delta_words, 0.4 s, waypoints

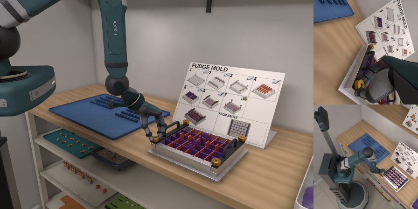R -1 392 792, 22 94 -25, 76 -1 65, 17, tips 18 27 125, 18 61 126, 7 56 125. Base. Camera 1309, 0 33 95, 100 0 0

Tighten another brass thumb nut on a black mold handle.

R left 3 down 3 away 1 tipaway 0 open 8t500495500i500505500m500505500 B500500499
